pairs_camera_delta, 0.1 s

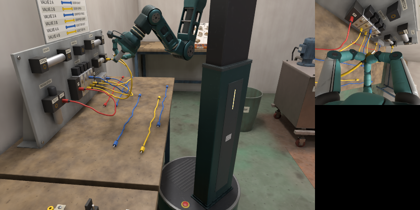R -183 -215 968, -61 36 71, 28 -74 61, 8, tips 0 -15 136, 5 3 131, -14 8 136. Base. Camera 1290, -2 -91 -42

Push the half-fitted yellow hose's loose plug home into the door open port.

position x=-27 y=+12 z=-47 rotation rx=-0.1 ry=-7.7 rz=-3.5 grip=-8 thumb thumb_x=+0 thumb_y=+9 thumb_z=-7 index index_x=+1 index_y=-1 index_z=+1 middle middle_x=+8 middle_y=-10 middle_z=-8
